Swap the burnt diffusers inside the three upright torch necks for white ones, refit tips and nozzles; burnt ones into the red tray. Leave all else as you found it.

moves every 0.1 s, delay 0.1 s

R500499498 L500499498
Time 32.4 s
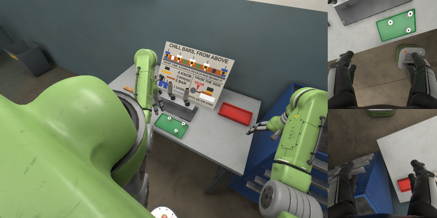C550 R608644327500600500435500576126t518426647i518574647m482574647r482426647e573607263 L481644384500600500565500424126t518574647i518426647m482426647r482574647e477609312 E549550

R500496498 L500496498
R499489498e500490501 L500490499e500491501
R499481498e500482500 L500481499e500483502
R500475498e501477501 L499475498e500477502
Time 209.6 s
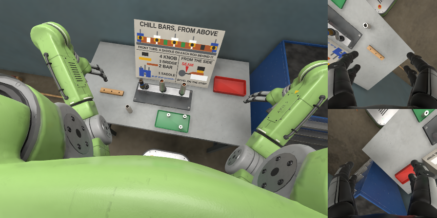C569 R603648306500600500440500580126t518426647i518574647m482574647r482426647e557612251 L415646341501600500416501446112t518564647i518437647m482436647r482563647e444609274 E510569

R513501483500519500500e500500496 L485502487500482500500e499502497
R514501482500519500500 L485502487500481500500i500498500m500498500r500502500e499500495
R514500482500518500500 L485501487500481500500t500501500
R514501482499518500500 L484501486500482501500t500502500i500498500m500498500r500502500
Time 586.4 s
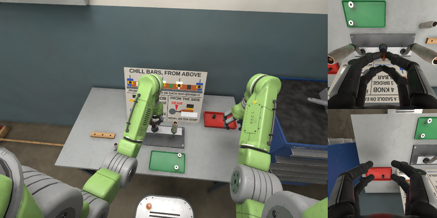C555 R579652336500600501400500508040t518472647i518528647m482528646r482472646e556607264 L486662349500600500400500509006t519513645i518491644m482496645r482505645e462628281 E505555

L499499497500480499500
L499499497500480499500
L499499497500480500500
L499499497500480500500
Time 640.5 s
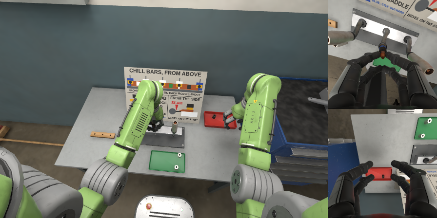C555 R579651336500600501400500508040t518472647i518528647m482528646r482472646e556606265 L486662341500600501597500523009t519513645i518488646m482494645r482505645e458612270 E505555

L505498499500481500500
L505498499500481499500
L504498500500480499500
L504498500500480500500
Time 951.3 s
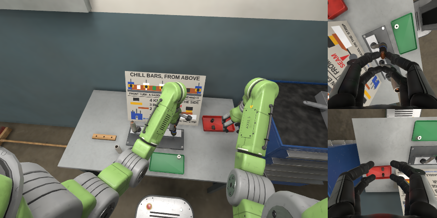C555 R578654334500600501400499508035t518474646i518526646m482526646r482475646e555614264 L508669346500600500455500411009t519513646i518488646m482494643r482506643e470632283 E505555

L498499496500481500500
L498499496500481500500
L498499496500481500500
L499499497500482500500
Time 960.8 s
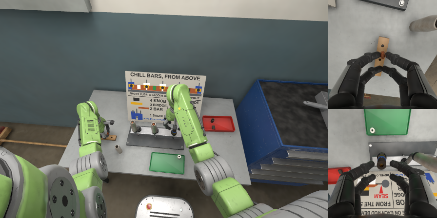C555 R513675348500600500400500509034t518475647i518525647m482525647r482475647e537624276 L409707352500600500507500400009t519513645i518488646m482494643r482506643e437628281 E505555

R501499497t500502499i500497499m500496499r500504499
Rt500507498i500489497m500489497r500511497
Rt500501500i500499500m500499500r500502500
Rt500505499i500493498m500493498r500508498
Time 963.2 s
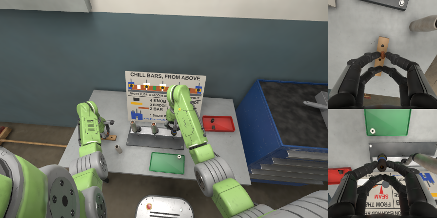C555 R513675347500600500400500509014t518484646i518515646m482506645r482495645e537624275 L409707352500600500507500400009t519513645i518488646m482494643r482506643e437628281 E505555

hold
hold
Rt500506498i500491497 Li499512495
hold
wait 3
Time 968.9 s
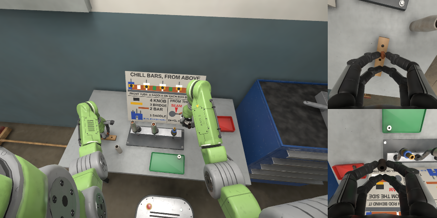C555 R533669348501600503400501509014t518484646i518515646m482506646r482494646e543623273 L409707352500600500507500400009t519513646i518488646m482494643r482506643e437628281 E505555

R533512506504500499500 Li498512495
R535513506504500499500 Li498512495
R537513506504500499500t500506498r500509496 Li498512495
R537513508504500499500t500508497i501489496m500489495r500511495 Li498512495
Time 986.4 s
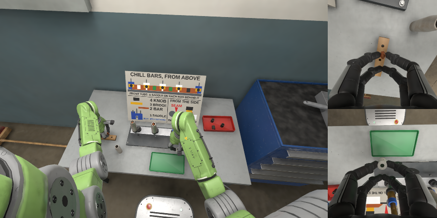C555 R516684324500600501400499508013t518486646i518515646m482504646r482494646e544634252 L409707352500600500507500400009t519513646i518488646m482494643r482506643e437629282 E505555

R494470507 Li497512495
R495470510 Li497512495
R496471513 Li497512495
R496473516 Li497512495
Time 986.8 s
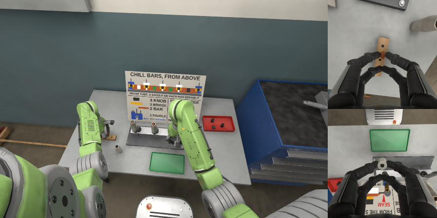C555 R514671328500600501400500508013t518486646i518515646m482504646r482494646e542629257 L409706352500600500507500400009t519513646i518488646m482494643r482506643e437629282 E505555

R496476518 Li497512495
R497479520 Li497512495
R499483521 Li497512495
R500489522 Li497512495
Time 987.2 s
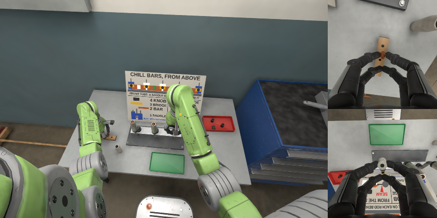C555 R512661336500600500400500508013t518486646i518515646m482504646r482494646e539623267 L409707352500600500507500400009t519513646i518488646m482494643r482506643e437629281 E505555

R501495521 Li497512495
R502503518 Li497512495
R502508515 Li497512495
R502510510 Li497512495
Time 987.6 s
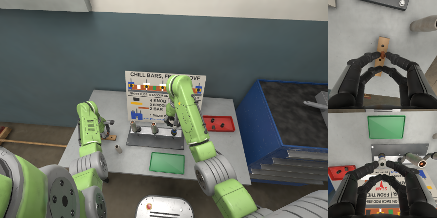C555 R512661345500600500400500508013t518486646i518515646m482504646r482494646e537620275 L409707352500600500507500400009t519513646i518488646m482494643r482506643e437629281 E505555

R502510505 Li497512495
R502509501 Li497512495
R501506499 Li497512495
Li497512495
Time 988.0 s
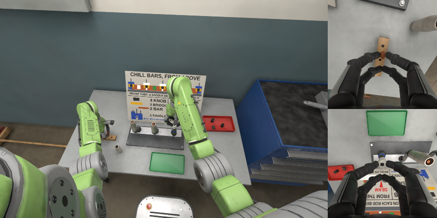C555 R513665348500600500400500508013t518486646i518515646m482504646r482494646e536622277 L409707352500600500507500400009t519513646i518488646m482494643r482506643e437629281 E505555

Re499491500 Li497512495
Li497512495
Re499493501 Li497512495
Re499495501 Li497512495
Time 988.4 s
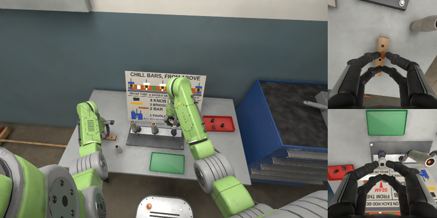C555 R512666348500600500400500508013t518486646i518515646m482504646r482494646e537621277 L409707352500600500507500400009t519513646i518488646m482494643r482506643e437629281 E505555

Re499495501 Li497512495
Li497512495
Li497512495
Li497512495
R502500497 Li497512495
R503500497 Li497512495
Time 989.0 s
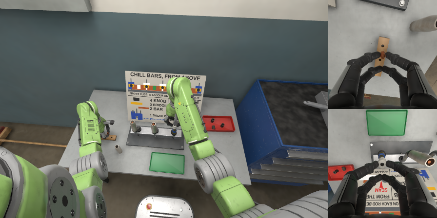C555 R512666348500600501400500508013t518486646i518515646m482504646r482494646e537621277 L409707352500600500507500400009t519513646i518488646m482494643r482506643e437629281 E505555

R502500497 Li497512495
R502500497 Li497512495
R501501498 Li497512495
R501502499 Li497512495
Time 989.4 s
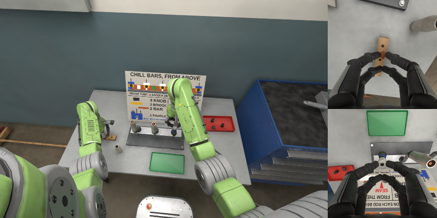C555 R513666347500600501400500508013t518486646i518515646m482504646r482494646e537621276 L409706352500600500507500400009t519513646i518488646m482494643r482506643e437629281 E505555

R501502499 Li497512495
R501502499 Li497512495
Li497512495
R501501498 Li497512495
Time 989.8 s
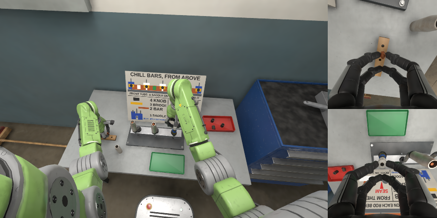C555 R513667347500600500400500508013t518486646i518515646m482504646r482494646e537622276 L409707352500600500507500400009t519513646i518488646m482494643r482506643e437629281 E505555

R501502499 Li497512495
R501502499 Li497512495
R501502499 Li497512495
R501502499 Li497512495
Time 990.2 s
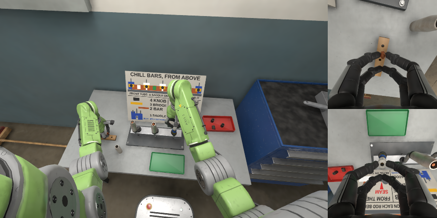C555 R513668347500600501400500508013t518486646i518515646m482504646r482494646e537622276 L409707352500600500507500400009t519513646i518488646m482494643r482506643e437629281 E505555

R501502499 Li497512495
R501502498 Li497512495
R501502498 Li497512495
R501502499 Li497512495
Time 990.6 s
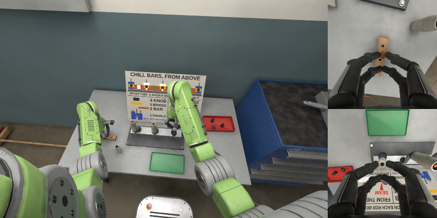C555 R513669347500600501400500508013t518486646i518515646m482504646r482494646e537623275 L409707352500600500507500400009t519513646i518488646m482494643r482506643e437629281 E505555

R501502499 Li497512495
R501502499 Li497512495
R501502499 Li497512495
R501502499 Li497512495
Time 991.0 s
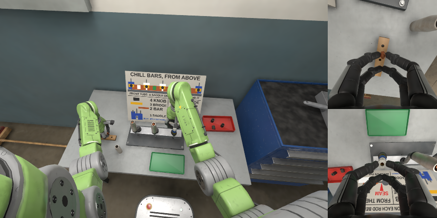C555 R513671347500600500400500509013t518486646i518515646m482504646r482494646e537623275 L409707352500600500507500400009t519513646i518488646m482494643r482506643e437629281 E505555

R501502498500500499500 Li497512495
R501502498 Li497512495
R501503498500500500500 Li497512495
R502503499 Li497512495
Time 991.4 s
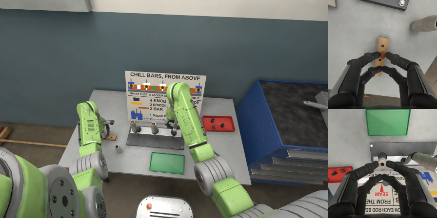C555 R513672347501600500400501509013t518486646i518515646m482504646r482494646e537624275 L409707352500600500507500400009t519513646i518488646m482494643r482506643e438629281 E505555

R502503498 Li497512495
R501502498 Li497512494
R501503499 Li497512494
R501499498 Li497512495
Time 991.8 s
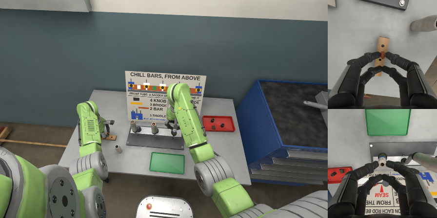C555 R513673347500600500400500509013t518486646i518515646m482504646r482494646e537624275 L409707352500600500507500400009t519513646i518488646m482494643r482506643e438629281 E505555

Li497512495
Li497512495
Li497512495
Li497512495
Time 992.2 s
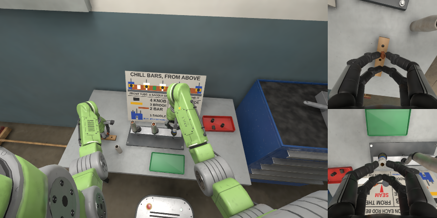C555 R513673347500600500400500509013t518486646i518515646m482504646r482494646e537624275 L409707352500600500507500400009t519513646i518488646m482494643r482506643e438629281 E505555

Li497512495
Rt500507497i500489496m500489495r500511495 Li497512495
Rt500501500i500499500m500499500r500501500 Li497512495
Rt500499500i500501500m500501500r500499500 Li497512495
Rt500499500i500501500m500501500r500499500 Li497512495
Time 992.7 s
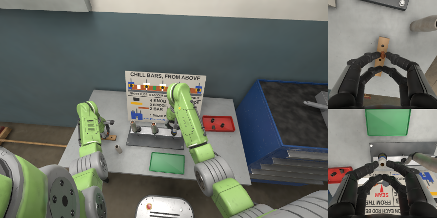C555 R513673347500600500400500509014t518485646i518516646m482505646r482493646e537624275 L409707352500600500507500400009t519513646i518488646m482494643r482506643e438629281 E505555

Rt500498499i500501499m500501499r500498499 Li497512495
Rt500497500i500502500m500502500r500498500 Li497512495
Rt500492500i500508500m500512500r500488500 Li497512495
Rt500491500i500510500m500517500r500485500 Li497512495
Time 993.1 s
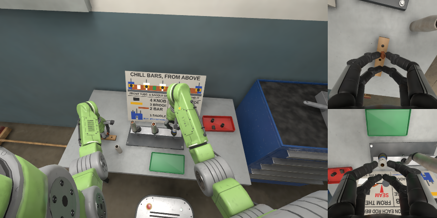C555 R513673347500600500400500509019t518483646i518518646m482507646r482491646e537624275 L409706352500600500507500400009t519513646i518488646m482494643r482506643e437629281 E505555

Rt500494500i500506500m500515500r500487500 Li497512495
Rt500499500i500501500 Li497512495
Li497512495
Li497512495
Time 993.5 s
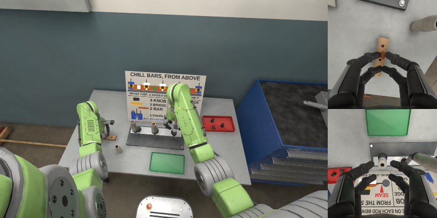C555 R513673347500600500400500509035t518475646i518526646m482523646r482477646e537624275 L409707352500600500507500400009t519513646i518488646m482494643r482506643e437629281 E505555

Li497512495
Rr500499500 Li497512495
Rt500499500 Li497512495
Li497512495
Li497512495
Li497512495
Li497512495
Li497512495
Li497512495
R502499499 Li497512495
Li497512495
Li497512495
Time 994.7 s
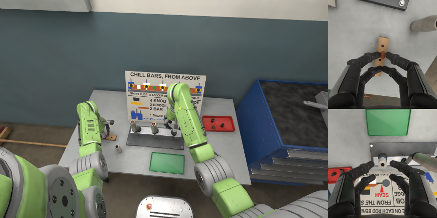C555 R513672347500600500400500509034t518475646i518525646m482525646r482475646e537624275 L409707352500600500507500400009t519513646i518488646m482494643r482506643e437629281 E505555

Li497512495
Li497512495
Li497512495
R501495498 L501495499i497512495
R501489498 L500491499i497512496
R502482498 L500486499i497512496
R503477498i500501500m500501500 L501482499i497512495
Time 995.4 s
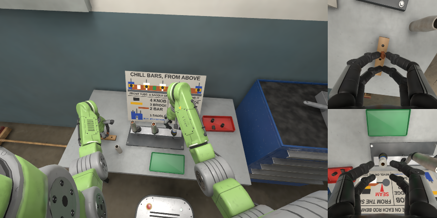C555 R513670347500600500400500509034t518475646i518525646m482525646r482475646e537623275 L409705352500600500507500400009t519513646i518488646m482494643r482506643e438628281 E505555

R509474498 L502478499i497512495
R516474497r500499500 L502475499i497512495
R525477496 L502472499i497512495
R534483494t500499500i500501500m500501500 L504469498i497512495
